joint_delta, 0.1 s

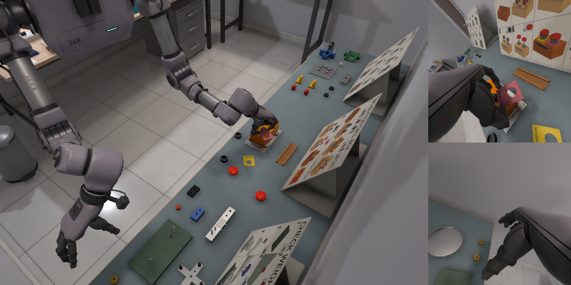R joints 28 1 97 140 111 -110, 562 -289 1039, 11 -1 -99, 5 -100 2, 96, tips 15 -12 123, 26 105 124, 5 106 125, -16 106 122, -40 102 103. L joints 8 7 87 -30 -90 82, 451 420 902, 1 0 -100, -10 -99 0, 23, tips 15 -20 109, 23 -72 110, 5 -45 63, -12 -43 56, -28 -40 51. Torso joints 576. Base. Camera 988 -228 1720, -55 41 -73, 62 79 -2

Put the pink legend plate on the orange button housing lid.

L516508483506401622485t504478492i499520491m500500500r500500500l500500500
